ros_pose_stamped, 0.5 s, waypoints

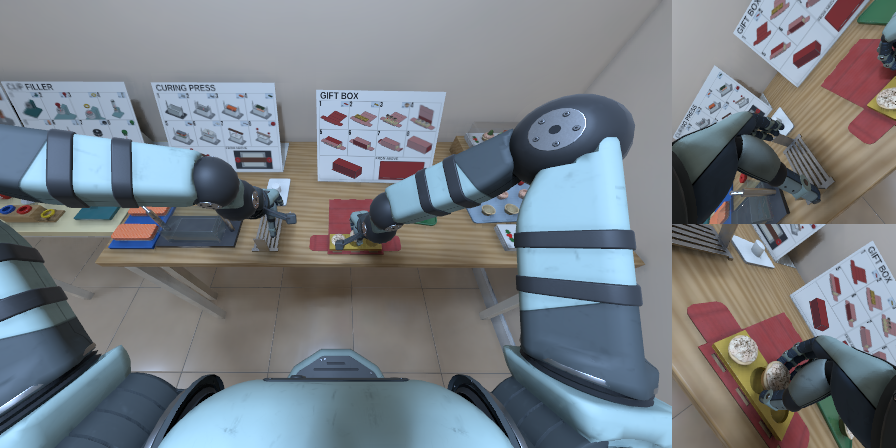R 483 -60 51, 0 0 -100, 98 18 0, 39, tips 12 12 105, 17 64 105, 3 64 106, -10 58 102. L 471 153 151, 0 0 -100, -100 1 0, 81, tips 13 10 103, 18 -89 104, 3 -89 105, -11 -90 102. Base. Head 0 54. Camera 126 1 606, 58 0 -81, 0 -100 0
right_pose: {position: {x: 0.4828, y: -0.0601, z: 0.0506}, orientation: {x: -0.641, y: -0.768, z: 0.001, w: 0.000}}
right_gripper: {position: 0.0392}
right_thumb: {thumb_x: 0.0123, thumb_y: 0.0120, thumb_z: 0.1048}
right_index: {index_x: 0.0173, index_y: 0.0638, index_z: 0.1055}
right_middle: {middle_x: 0.0034, middle_y: 0.0636, middle_z: 0.1055}
right_ring: {ring_x: -0.0105, ring_y: 0.0582, ring_z: 0.1020}
left_pose: {position: {x: 0.4712, y: 0.1526, z: 0.1511}, orientation: {x: -0.703, y: 0.711, z: 0.000, w: 0.001}}
left_gripper: {position: 0.0806}
left_thumb: {thumb_x: 0.0126, thumb_y: 0.0103, thumb_z: 0.1033}
left_index: {index_x: 0.0177, index_y: -0.0890, index_z: 0.1043}
left_middle: {middle_x: 0.0033, middle_y: -0.0895, middle_z: 0.1053}
left_ring: {ring_x: -0.0106, ring_y: -0.0901, ring_z: 0.1021}
base: {forward: 0.0000, left: 0.0000, turn_left: 0.000}
head: {pan: 0.000, tilt: 0.949}

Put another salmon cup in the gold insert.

right_pose: {position: {x: 0.4819, y: -0.0586, z: 0.0261}, orientation: {x: -0.643, y: -0.766, z: 0.001, w: 0.001}}
right_gripper: {position: 0.0366}
right_thumb: {thumb_x: 0.0121, thumb_y: 0.0133, thumb_z: 0.1048}
right_index: {index_x: 0.0169, index_y: 0.0638, index_z: 0.1054}
right_middle: {middle_x: 0.0034, middle_y: 0.0619, middle_z: 0.1052}
left_pose: {position: {x: 0.4717, y: 0.1526, z: 0.1508}, orientation: {x: -0.703, y: 0.711, z: 0.000, w: 0.001}}
